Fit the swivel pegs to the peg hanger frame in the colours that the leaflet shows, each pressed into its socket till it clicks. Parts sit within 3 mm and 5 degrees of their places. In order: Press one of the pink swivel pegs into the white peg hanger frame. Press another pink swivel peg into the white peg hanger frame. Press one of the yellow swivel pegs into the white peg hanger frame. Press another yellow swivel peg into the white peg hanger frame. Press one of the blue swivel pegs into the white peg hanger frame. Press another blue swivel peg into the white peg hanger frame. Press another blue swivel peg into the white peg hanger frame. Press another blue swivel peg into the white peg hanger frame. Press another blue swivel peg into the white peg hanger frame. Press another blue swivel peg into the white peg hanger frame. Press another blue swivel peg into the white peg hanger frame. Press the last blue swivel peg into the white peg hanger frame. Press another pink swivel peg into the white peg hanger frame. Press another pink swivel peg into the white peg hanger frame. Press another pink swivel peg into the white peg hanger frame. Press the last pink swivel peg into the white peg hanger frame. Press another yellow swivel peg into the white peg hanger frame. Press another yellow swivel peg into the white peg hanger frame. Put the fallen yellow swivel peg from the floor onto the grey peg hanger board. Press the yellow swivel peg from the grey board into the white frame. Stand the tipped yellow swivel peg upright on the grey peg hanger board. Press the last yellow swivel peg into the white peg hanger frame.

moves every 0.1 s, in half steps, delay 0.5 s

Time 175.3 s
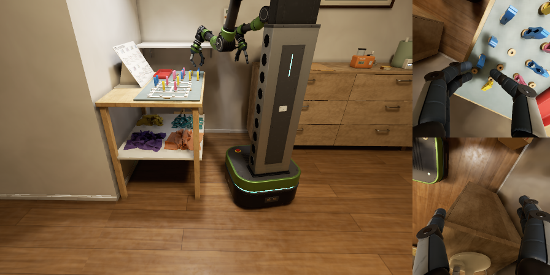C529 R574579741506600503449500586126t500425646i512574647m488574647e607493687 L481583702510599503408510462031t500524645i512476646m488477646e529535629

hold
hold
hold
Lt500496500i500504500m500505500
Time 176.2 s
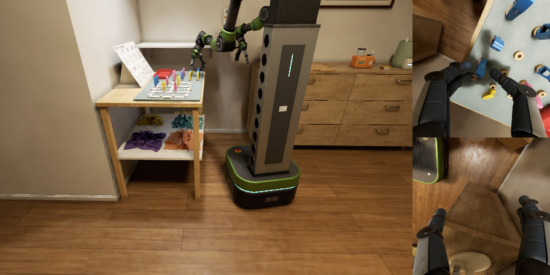C529 R574579741506600503449500586126t500425646i512574647m488574647e607493687 L482589702510599504408511462029t500523645i512477646m488478647e530535629

Lt500496500i500504500m500505500
L501494497t500496500i500504500m500505500
L501482497t500496500i500504500m500505500
L501464497t500496500i500504500m500505500
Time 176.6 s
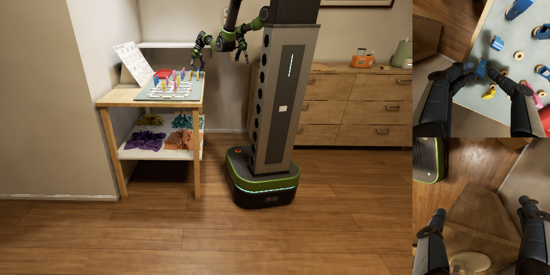C529 R574579741506600503449500586126t500425646i512574647m488574647e607493687 L482589702510599504408511463018t500518645i512482646m488484647e530535629

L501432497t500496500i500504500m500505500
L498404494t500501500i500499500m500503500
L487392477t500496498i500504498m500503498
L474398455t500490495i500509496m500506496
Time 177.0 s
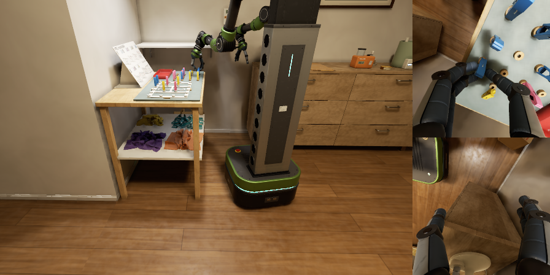C529 R574579741506600503449500586126t500425646i512574647m488574647e607493687 L482589702510599504408511463009t500514645i512486646m488490647e529535629

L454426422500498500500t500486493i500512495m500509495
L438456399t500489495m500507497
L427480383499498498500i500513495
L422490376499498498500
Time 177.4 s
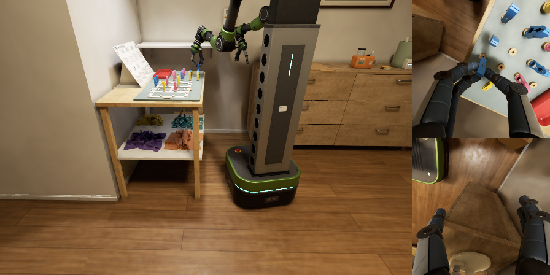C529 R574579741506600503449500586126t500425646i512574647m488574647e607493687 L481578702510599504408510463006t500513645i512487647m488494647e529535629

L421496375499496498500
L423498374
L421498375
L423498374498498501500
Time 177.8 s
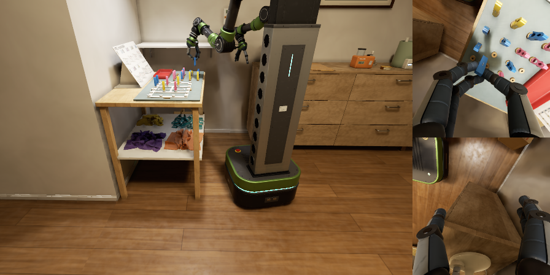C529 R574579741506600503449500586126t500425646i512574647m488574647e607493687 L471566687510599504408511462000t500509643i512487646m488500643e528536623

L421498375498496501500
L421498375
L421498375
L421498375498498501500t500492497i500514494
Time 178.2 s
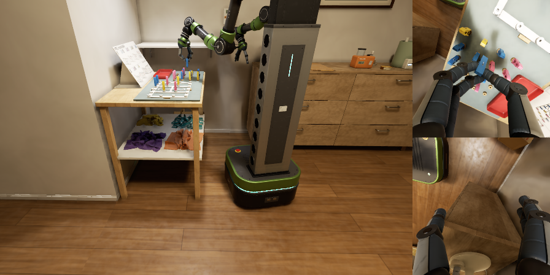C529 R574579741506600503449500586126t500425646i512574647m488574647e607493687 L458566667511599504409512460000t500509643i512487646m488500643e527538615

L423498374
L421498372500496500500
L420498373
L421498375498496501500
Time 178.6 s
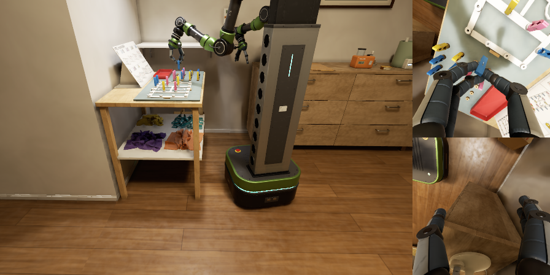C529 R574579741506600503449500586126t500425646i512574647m488574647e607493687 L446566649512599504410512459000t500509643i512487646m488500643e525538611

L421498375
L424502375497498499500
L429518386
L439538401500498500500
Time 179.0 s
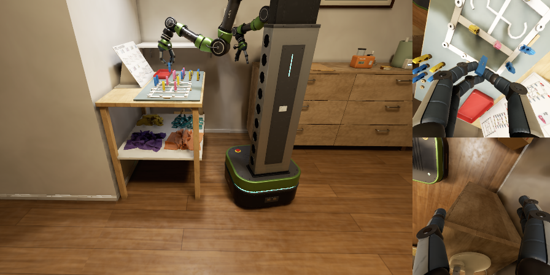C529 R574579741506600503449500586126t500425646i512574647m488574647e607493687 L433566629512599504410513458000t500509643i512487646m488500643e521537608

L458564429
L477576455
L491570480
L497552492
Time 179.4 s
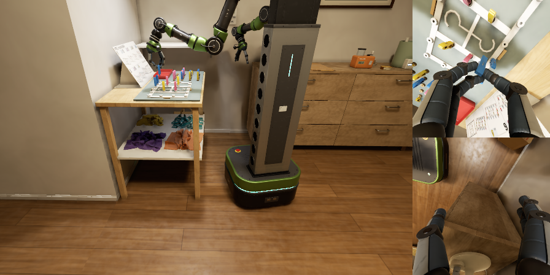C529 R574579741506600503449500586126t500425646i512574647m488574647e607493687 L420567608513599504411513456000t500509643i512487646m488500643e512535604

L502530499
hold
hold
hold
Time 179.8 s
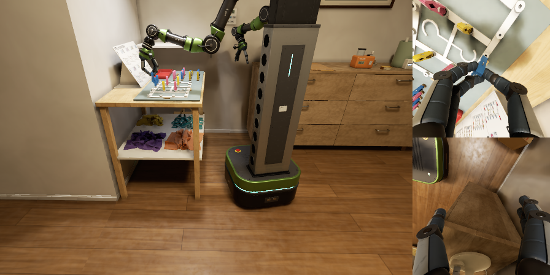C529 R574579741506600503449500586126t500425646i512574647m488574647e607493687 L412577597513599504411514456000t500509643i512487646m488500643e506533600

L503498498
Lt500492497i500515493
hold
L502496499
